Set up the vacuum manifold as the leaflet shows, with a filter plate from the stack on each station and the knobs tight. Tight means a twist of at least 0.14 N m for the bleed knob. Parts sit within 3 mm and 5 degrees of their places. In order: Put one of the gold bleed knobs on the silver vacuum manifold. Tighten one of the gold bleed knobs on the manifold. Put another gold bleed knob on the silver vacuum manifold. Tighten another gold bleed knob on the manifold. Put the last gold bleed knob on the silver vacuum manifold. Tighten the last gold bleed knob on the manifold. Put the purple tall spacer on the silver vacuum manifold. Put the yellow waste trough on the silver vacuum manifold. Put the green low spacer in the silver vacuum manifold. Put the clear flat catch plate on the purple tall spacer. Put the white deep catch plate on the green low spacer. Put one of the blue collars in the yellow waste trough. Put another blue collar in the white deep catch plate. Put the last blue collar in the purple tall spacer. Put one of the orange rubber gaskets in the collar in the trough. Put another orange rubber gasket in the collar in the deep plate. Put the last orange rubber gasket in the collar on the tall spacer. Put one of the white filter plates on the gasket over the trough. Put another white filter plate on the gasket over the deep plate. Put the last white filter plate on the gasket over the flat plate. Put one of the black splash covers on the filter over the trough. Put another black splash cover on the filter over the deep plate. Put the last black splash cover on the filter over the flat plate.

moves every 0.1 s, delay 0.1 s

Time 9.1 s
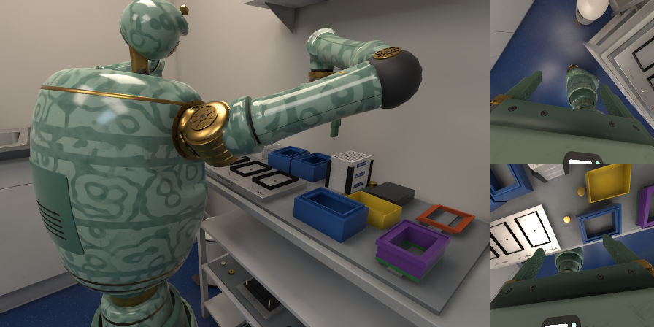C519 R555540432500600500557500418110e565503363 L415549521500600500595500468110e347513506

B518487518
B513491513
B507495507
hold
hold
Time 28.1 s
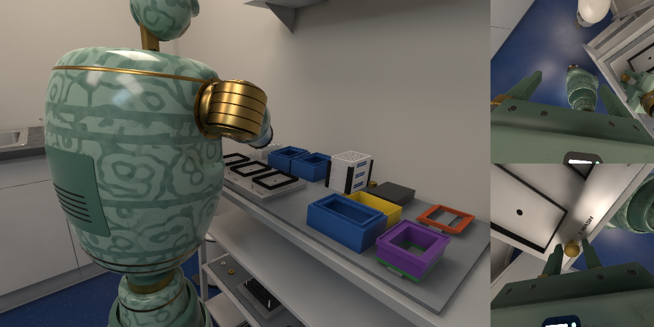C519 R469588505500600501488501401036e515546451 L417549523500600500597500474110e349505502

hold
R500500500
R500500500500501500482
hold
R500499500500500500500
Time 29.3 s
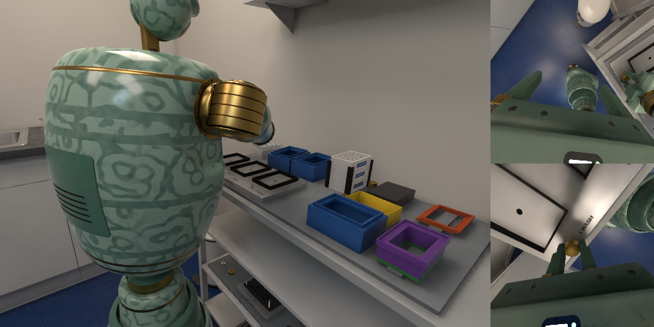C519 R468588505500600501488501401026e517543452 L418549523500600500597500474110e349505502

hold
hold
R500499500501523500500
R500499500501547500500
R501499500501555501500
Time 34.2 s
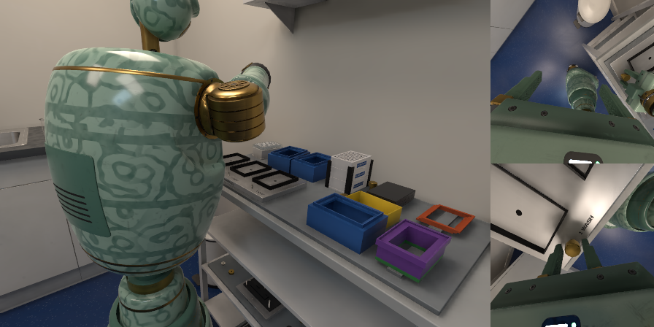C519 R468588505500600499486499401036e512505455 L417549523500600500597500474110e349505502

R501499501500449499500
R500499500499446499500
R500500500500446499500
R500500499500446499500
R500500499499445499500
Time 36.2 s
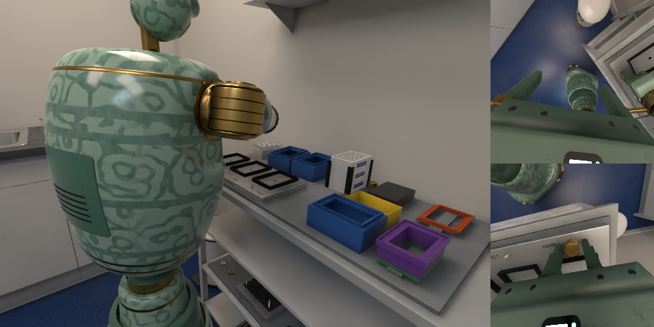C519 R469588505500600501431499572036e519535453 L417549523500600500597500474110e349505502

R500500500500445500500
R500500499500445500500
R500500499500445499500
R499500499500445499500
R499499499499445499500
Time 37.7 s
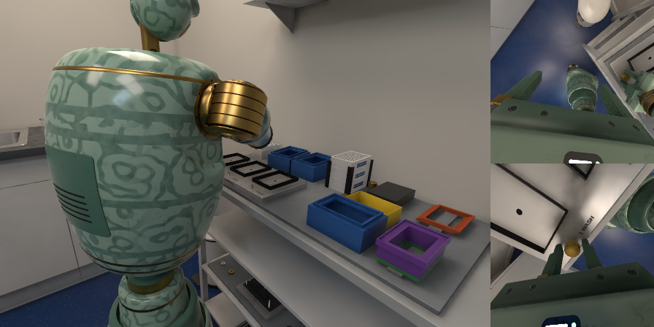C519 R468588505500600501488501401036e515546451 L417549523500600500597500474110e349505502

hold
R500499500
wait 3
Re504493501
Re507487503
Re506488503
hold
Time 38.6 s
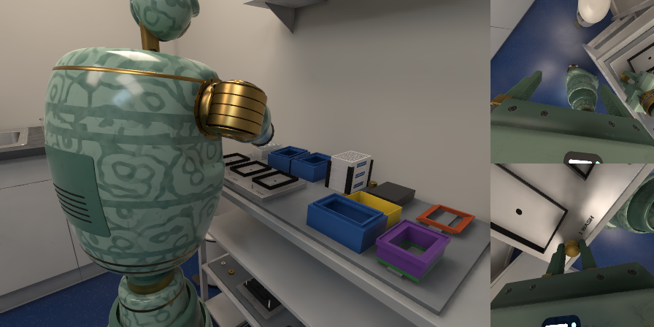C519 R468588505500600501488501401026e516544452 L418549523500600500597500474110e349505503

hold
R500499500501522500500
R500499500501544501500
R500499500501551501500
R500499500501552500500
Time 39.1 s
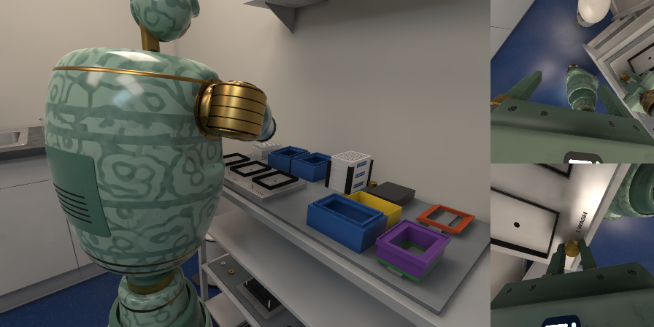C519 R468588505500600501457501410026e518541452 L417549523500600500597500474110e349505503

R500499500501553500500
R500499500501552501500
R500499500501551501500
R500499500501552500500
R500499500501552501500
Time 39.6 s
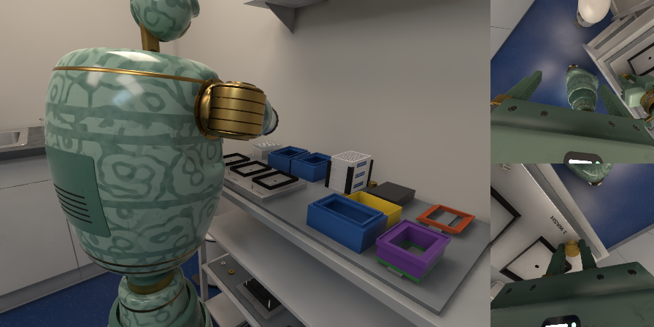C519 R468588505500600501401500487026e519535453 L417549523500600500597500474110e349505503

R500499500501551501500
R500499500501552501500
R500499501501553501500e501485501
R500499501501553501500
R500499501502552501500
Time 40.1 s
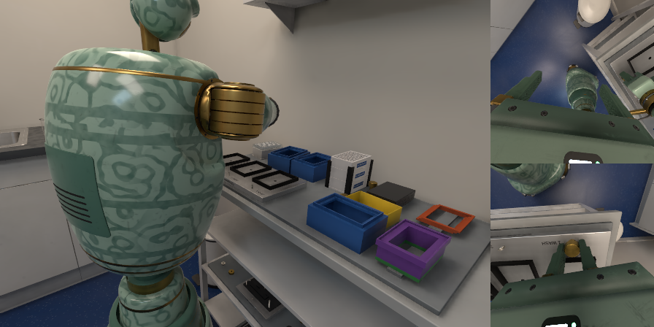C519 R469588505500600500435500576026e519529454 L417549523500600500597500474110e349505502

R500499501502552501500
R500499501502552501500
R500499501502551501500
R500499502503551501500
R500499502502552500500e499483500
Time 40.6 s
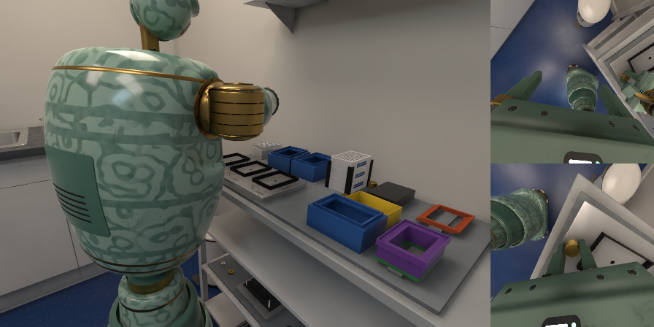C519 R468588505500600500528500596026e519522455 L417549523500600500597500474110e349505502

R500499502502553500500
R500499502502551500500
R500499502502552500500
R500499502502552500500
R501499502502552500500e493483501
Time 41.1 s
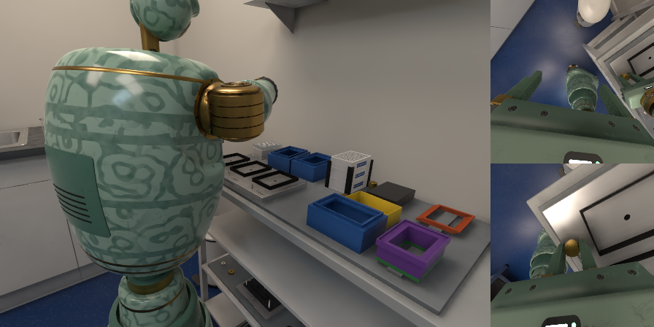C519 R468589504499600500595501530026e517515455 L418549523500600500597500474110e349505502

R501499502501552500500e495488500
R501499502501552500500e498496500
R501499502502553500500e500499500
R501499502502550501500e501499500
R501499502502543501500e501499500
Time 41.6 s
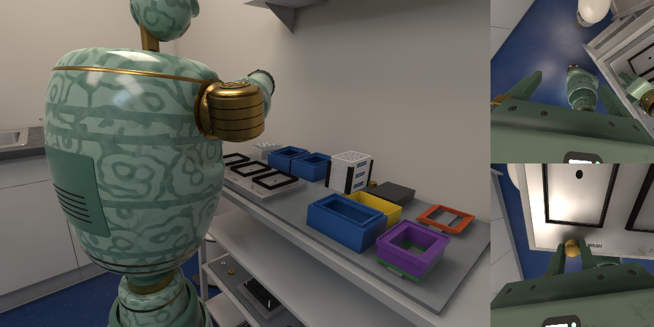C519 R468589504500600500577500436026e515510455 L417549523500600500597500474110e349505503

R501499502502535501500
R501499502502529501500
R501499502502524500500
R501499502502520500500
R501499502502517500500
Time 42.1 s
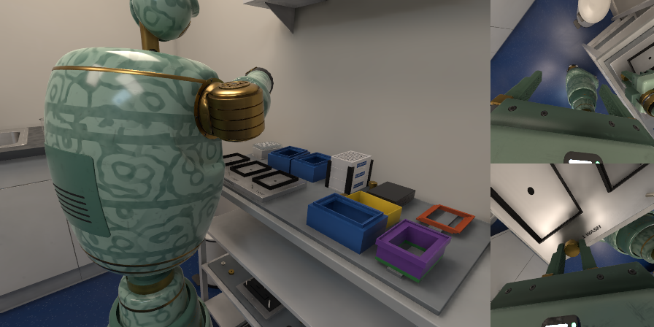C519 R468589504500600500522500402026e514508455 L417549523500600500597500474110e349505502

R501499502502510500500
hold
hold
R500500500500500500500
hold
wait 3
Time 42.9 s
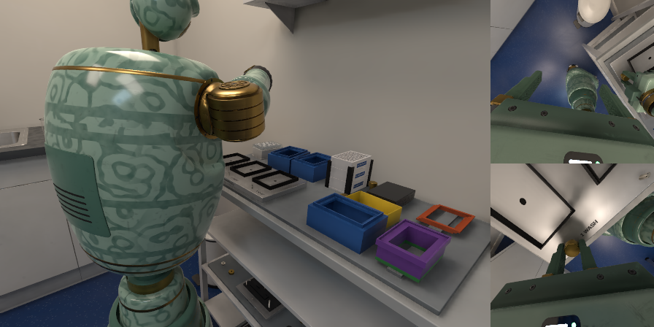C519 R468589504500600500506500400026e513507455 L417549523500600500597500474110e349505502

hold
hold
hold
R500500500500500500516
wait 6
R500498499
R500490500502500500500
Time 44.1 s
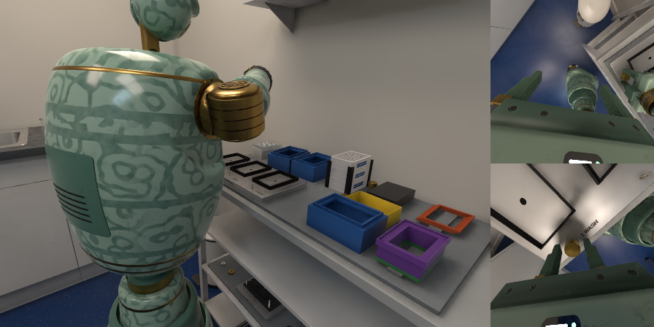C519 R468589505500600500506500400042e513507455 L417549523500600500597500474110e349505502

R502480501
R504468500
R507462495500501500500
R518470487500505501500
R529482479500508502500
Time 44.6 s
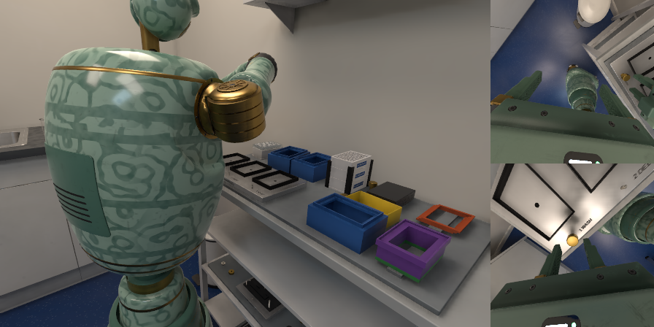C519 R471574503500600502505502400042e516499453 L417549523500600500597500474110e349505502

R537493474501510503500
R542498471501511503500
R544500468501511503500
R543500468500511503500
R543501468500511503500
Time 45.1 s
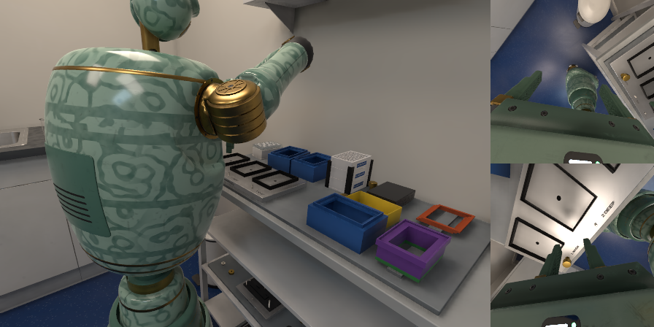C519 R492571489494600505485504401042e539489441 L417549523500600500597500474110e349505502

R543501469501511502500
R544500469501511502500
R544500469500511502500
R544501468500511503500
R544501468500511503500
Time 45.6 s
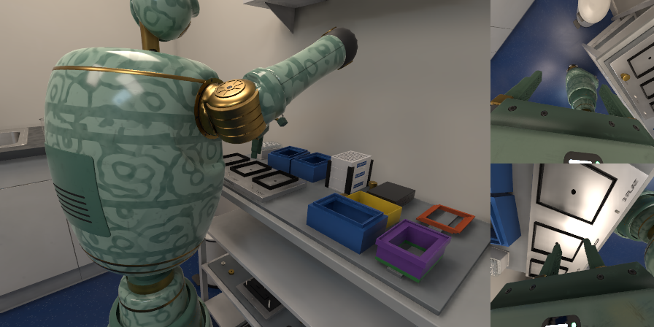C519 R516571474491599509465505406042e559487420 L417549523500600500597500474110e349505502

R544501468501510502500
R544500468501511502500
R543500468500511502500
R544501468500511502503
R544501468500511502500
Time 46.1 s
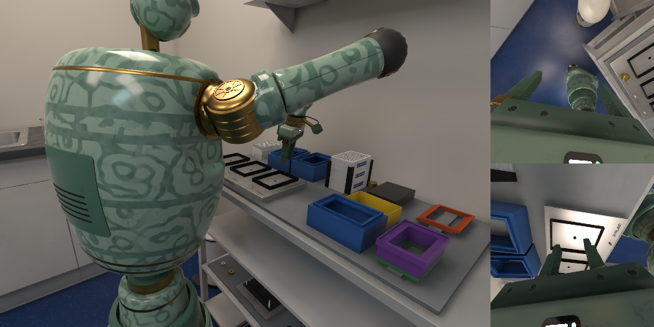C519 R541571458487598513447505415042e573491392 L417549523500600500597500474110e349505502

R543501468501511503500e506527448
R542501469501511503500e503533451
R544501468500511502500e499532456
R544501468500511502500e495528459
R543502468500511502500e493523465
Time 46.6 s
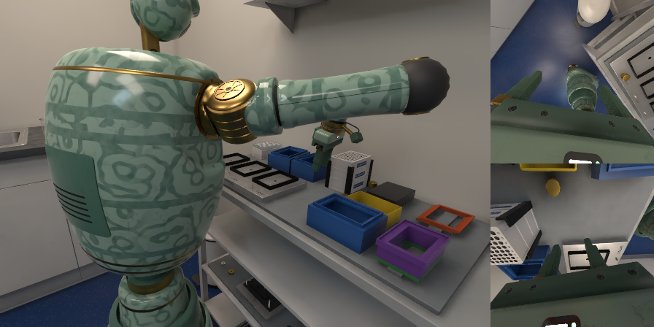C519 R565571443485597519430503428045e576506364 L418549523500600500597500474110e349505502

R538507471500510502500e493518474
R533513476500509502500e493514481
R522524484500506501500e496511490
R511531491
R504526497
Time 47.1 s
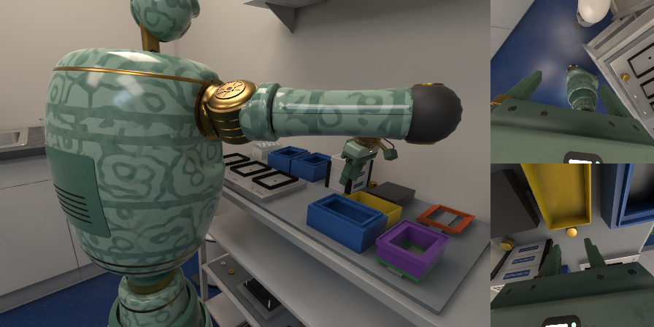C519 R582579432484596522421501439045e574515351 L418549523500600500597500474110e349505503

R501515499
R500506499
hold
R499500500
hold
R499501500
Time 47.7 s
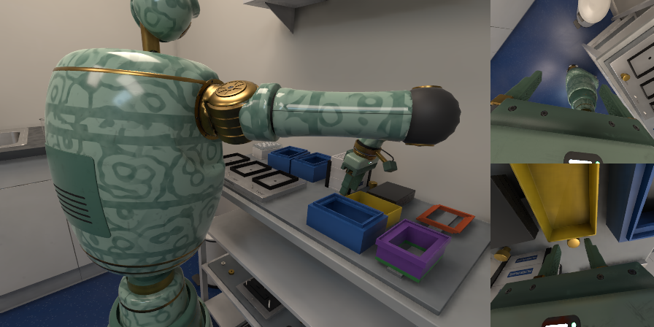C519 R582585432485596522420501439045e574516352 L418549523500600500597500474110e349505503

R498505502
R497510504
R497514504
R497516503500499500500
R497511502e501504505
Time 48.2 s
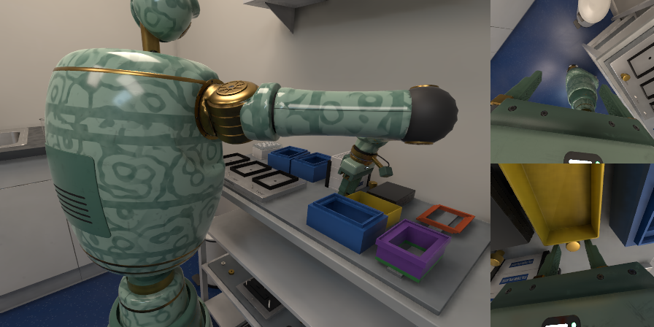C519 R581591434484596521421501439045e575516354 L418549523500600500597500474110e349505503

R498506501500500500500e501504503
R499503500e500502501
hold
hold
hold
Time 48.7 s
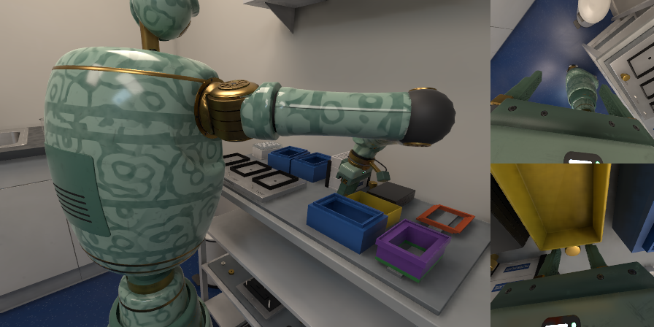C519 R581593434484596521421501439045e575517356 L418549523500600500597500474110e349505502

R500500500500500500468
hold
hold
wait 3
R500490500
R500479500
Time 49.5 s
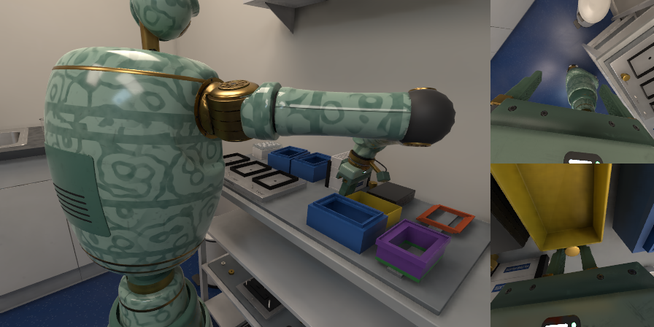C519 R581593434484596521421500439026e575517356 L418549523500600500597500474110e349505502

R500466500
R499457500500499500500
R494457503500493500500
R489462506500484500500
R486476508499471501500
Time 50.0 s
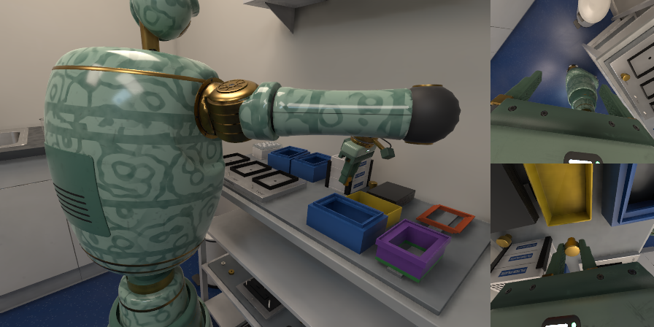C519 R580575434484596521424501436026e574515353 L418549523500600500597500474110e349505502

R484488508499460501500
R482496508500455500500
R481498509500455500500e507491527
R480499509499454500500e507488530
R481499509500454500500
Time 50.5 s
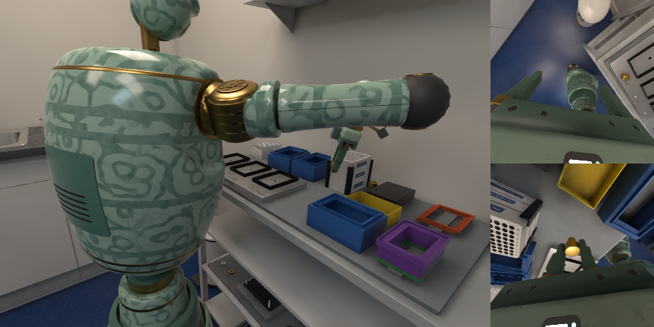C519 R571569438475597505485502401026e577511364 L418549523500600500597500474110e349505502

R481499509500454500500
R482499510500455500500
R482500510500455500500
R482500510500456500500
R482499511500455500500
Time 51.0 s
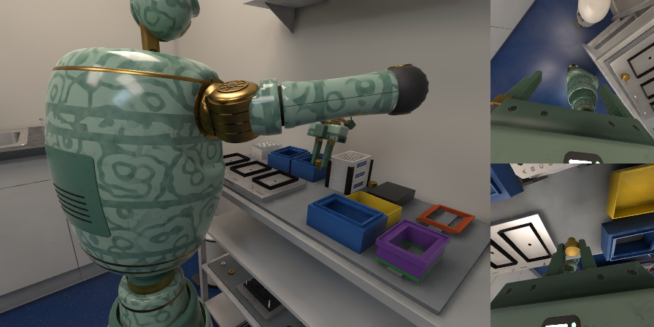C519 R560569443480597485567502426026e578508380 L418549523500600500597500474110e349505503

R482499511500454500500
R483499511500456500500
R483499511500456500500
R483499512500455500500
R481500513500454499500
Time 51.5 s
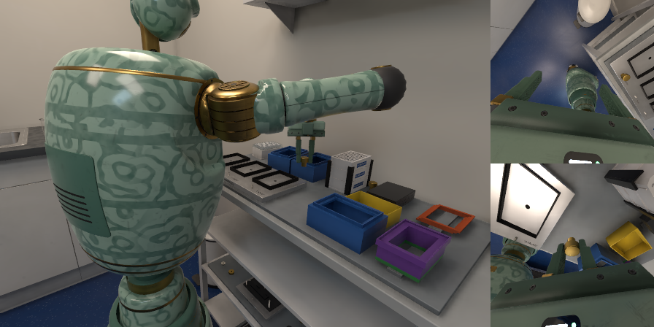C519 R551568449499597476600501502026e576508395 L418549523500600500597500474110e349505503

R481499513501455499500
R482499513501456500500
R482499513500455500500
R481499513500455500500
R480500513500454500500e496518514
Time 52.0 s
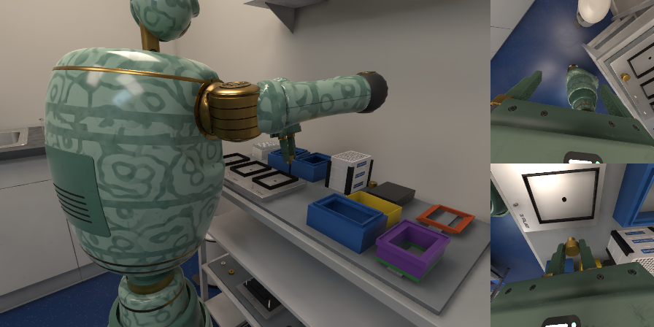C519 R541568455519597485563500578026e574511406 L418549523500600500597500474110e349505503

R481500513500455500500e497521511
R481500512500456500500e497521509
R480499513501455500500e496523509
R479499513501454500500e496525507
R479500512500455500500e494527507
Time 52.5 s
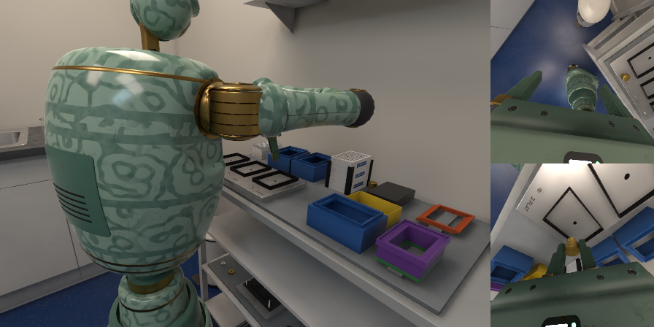C519 R530568462524597506480499598026e571522413 L418549523500600500597500474110e349505503

R478500511500455500500e493529506
R477500511501455500500e491531505
R477500511501455500500e490532505
R477500510500454499500e488533506
R477500510500455499500e485532507
